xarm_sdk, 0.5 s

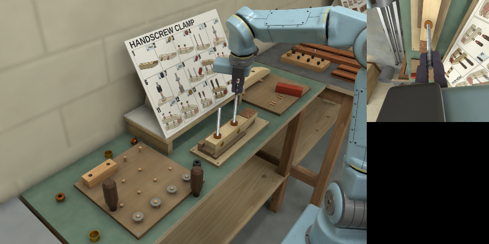R 457 -46 185, 2 -8 -100, 93 37 -1, 8. Base. Camera 15 723 665, 54 -62 -57, -76 -65 0
arm.set_servo_cartesian([456.7, -45.8, 185.3, -179.5, 4.8, 111.7])
arm.set_gripper_position(98)
base.move(0.0, 0.0, 0.0)

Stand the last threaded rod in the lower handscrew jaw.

arm.set_servo_cartesian([456.8, -45.9, 177.8, -179.6, 4.7, 111.7])
arm.set_gripper_position(0)
base.move(0.0, 0.2, 0.0)
